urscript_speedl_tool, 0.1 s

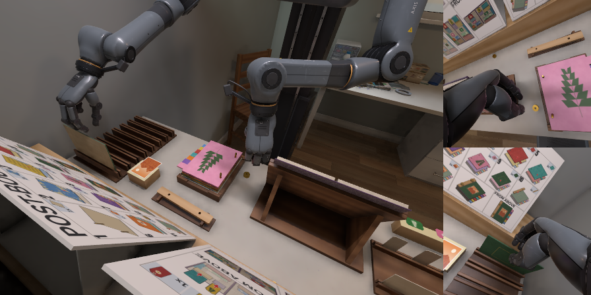R -354 337 479, 2 100 -4, -52 -2 -85, 18, tips 16 30 124, 25 64 125, 6 64 125, -13 41 66. L 113 372 436, 9 90 43, 0 -43 90, 10, tips 17 -33 124, 25 -60 124, 6 -61 125, -14 -61 121. Base. Camera 513, 5 64 77, 100 -8 0

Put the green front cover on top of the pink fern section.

speedl(in_tool([-0.053, 0.033, 0.003, -0.09, -0.09, -0.16]), a=5) # right
rq_move(207) # right
set_thumb([0.000, 0.000, 0.000]) # right
set_index([0.000, 0.000, 0.000]) # right
set_middle([0.000, 0.000, 0.000]) # right
set_ring([0.000, 0.000, 0.000]) # right
speedl(in_tool([0.000, 0.000, 0.000, 0.00, 0.00, 0.00]), a=5) # left
rq_move(227) # left
set_thumb([0.000, 0.000, 0.000]) # left
set_index([0.000, 0.000, 0.000]) # left
set_middle([0.000, 0.000, 0.000]) # left
set_ring([0.000, 0.000, 0.000]) # left
set_base([0.000, 0.000, 0.00])
